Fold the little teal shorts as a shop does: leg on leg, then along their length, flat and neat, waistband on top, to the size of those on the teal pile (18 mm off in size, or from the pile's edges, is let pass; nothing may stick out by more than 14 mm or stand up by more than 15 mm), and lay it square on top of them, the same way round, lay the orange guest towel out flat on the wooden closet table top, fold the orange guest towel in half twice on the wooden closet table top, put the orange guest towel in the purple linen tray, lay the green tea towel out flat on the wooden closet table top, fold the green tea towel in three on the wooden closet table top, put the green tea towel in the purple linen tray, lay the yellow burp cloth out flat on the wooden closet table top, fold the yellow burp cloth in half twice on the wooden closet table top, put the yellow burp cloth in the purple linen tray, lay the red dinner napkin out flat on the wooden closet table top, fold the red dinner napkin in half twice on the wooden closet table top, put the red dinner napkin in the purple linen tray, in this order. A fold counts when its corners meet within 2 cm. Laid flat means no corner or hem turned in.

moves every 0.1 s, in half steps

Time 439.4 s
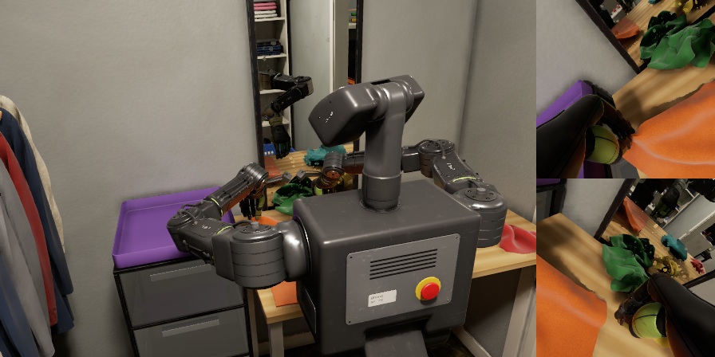C523 R536665561500600502480498598000t514546623i522548625m504549626r487547621l472549610e609603502 L483665551500600501521501402000t512455622i522443627m504443626r488452621l473450610e446624462

R510462456 L514466458501500502500
R512466452500500500500 L513466453
R512470452t501501500i499500500m500500499r500504500l500504500e522476493 L512468452502502499500
R512476449502502499500 L512476452
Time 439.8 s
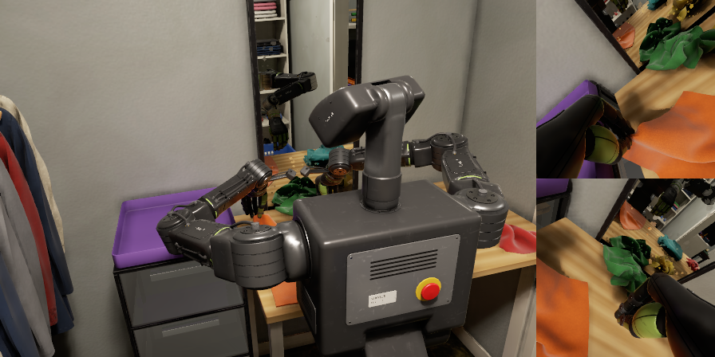C523 R538658551499600503480497598000t514545624i522549625m504550626r487549621l472551610e616599500 L486659541500600503520503402000t512455622i521443627m504443626r488452621l473450610e441623458

R514480448 L513482451e481492487
R514482448t501504499i499497499 L515484449500500500500
R514484448500500500500t501504498m500498499 L514486448501500502500
R513486446 L514488448501502502500
